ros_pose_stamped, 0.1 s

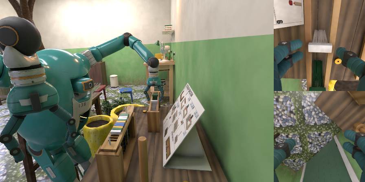R 310 -462 296, 0 0 -100, 68 74 0, 84, tips 0 -51 145, 12 50 147, -12 50 147. L 480 271 158, 0 0 -100, -100 -5 0, 57, tips 0 38 145, 12 -37 147, -12 -36 146. Base. Camera 589 -726 504, -21 94 -28, 98 20 -6
right_pose: {position: {x: 0.3104, y: -0.4622, z: 0.2963}, orientation: {x: 0.362, y: 0.932, z: 0.000, w: 0.001}}
right_gripper: {position: 0.0836}
right_thumb: {thumb_x: 0.0000, thumb_y: -0.0508, thumb_z: 0.1449}
right_index: {index_x: 0.0115, index_y: 0.0500, index_z: 0.1465}
right_middle: {middle_x: -0.0115, middle_y: 0.0497, middle_z: 0.1466}
left_pose: {position: {x: 0.4802, y: 0.2710, z: 0.1582}, orientation: {x: -0.724, y: 0.690, z: -0.002, w: 0.001}}
left_gripper: {position: 0.0574}
left_thumb: {thumb_x: 0.0000, thumb_y: 0.0379, thumb_z: 0.1451}
left_index: {index_x: 0.0115, index_y: -0.0369, index_z: 0.1467}
left_middle: {middle_x: -0.0115, middle_y: -0.0364, middle_z: 0.1463}
base: {forward: 0.0000, left: 0.0000, turn_left: 0.000}

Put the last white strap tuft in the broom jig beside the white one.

right_pose: {position: {x: 0.3103, y: -0.4622, z: 0.2935}, orientation: {x: 0.362, y: 0.932, z: -0.001, w: -0.002}}
right_gripper: {position: 0.0841}
right_thumb: {thumb_x: 0.0000, thumb_y: -0.0511, thumb_z: 0.1449}
right_index: {index_x: 0.0115, index_y: 0.0503, index_z: 0.1464}
right_middle: {middle_x: -0.0115, middle_y: 0.0507, middle_z: 0.1464}
left_pose: {position: {x: 0.4787, y: 0.2709, z: 0.1492}, orientation: {x: -0.724, y: 0.690, z: -0.001, w: 0.000}}
left_gripper: {position: 0.0579}
left_thumb: {thumb_x: 0.0000, thumb_y: 0.0381, thumb_z: 0.1451}
left_index: {index_x: 0.0115, index_y: -0.0372, index_z: 0.1468}
left_middle: {middle_x: -0.0115, middle_y: -0.0376, middle_z: 0.1463}
